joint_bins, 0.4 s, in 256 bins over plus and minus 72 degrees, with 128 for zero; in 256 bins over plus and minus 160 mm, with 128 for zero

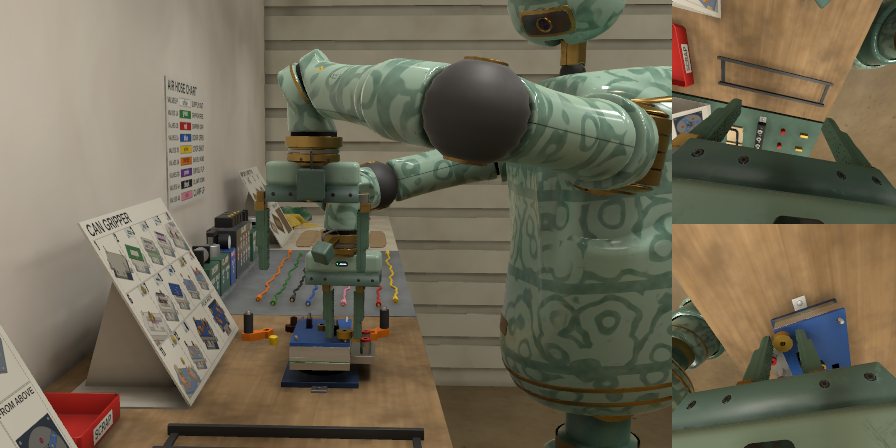R joints 81 5 -87 95 -143 114 145, 398 45 90, 0 0 -100, 100 -7 0, 32. L joints 106 56 -88 116 138 -119 13, 423 254 233, 1 1 -100, -100 -3 -1, 108. Torso joints 353. Base. Camera 324 1140 384, 8 -99 -12, -100 -8 0

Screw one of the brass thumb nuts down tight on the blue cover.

130 128 125 129 132 124 112 74 128 128 128 128 128 128 128 250 128 128 128 128
